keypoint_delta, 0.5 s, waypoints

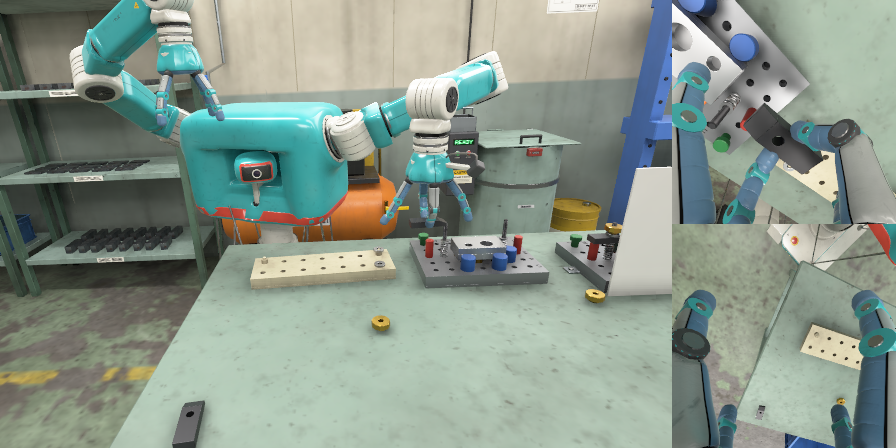R -292 74 808, 0 100 0, 93 0 -36, 126, tips 0 -73 123, 72 0 123, 0 72 123, -72 0 123. L 160 269 700, 0 100 0, 3 -1 -100, 17, tips 0 16 122, 76 0 122, 0 -15 123, -81 0 120. Base. Camera 395, -1 36 93, 100 4 0

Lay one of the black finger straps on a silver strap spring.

R500499500501501500501500501 L539498545499500516501499487t500479486i500500500m500533475r496500497 B500500500
